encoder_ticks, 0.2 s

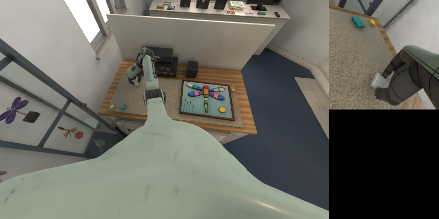R joints -17 50 50 38 -96 -100, 688 315 54, 16 8 -98, -48 88 0, 14, tips 20 33 148, 20 80 150, 8 53 82, -13 49 73. Torso joints 565. Camera 94 8 746, 47 5 -88, 12 -99 0
1855,2613,2613,2484,952,915,14,20,33,148,20,80,150,8,53,82,-13,49,73,565

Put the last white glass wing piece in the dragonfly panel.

1855,2615,2619,2485,945,921,0,21,42,146,22,71,148,8,53,79,-13,50,70,565
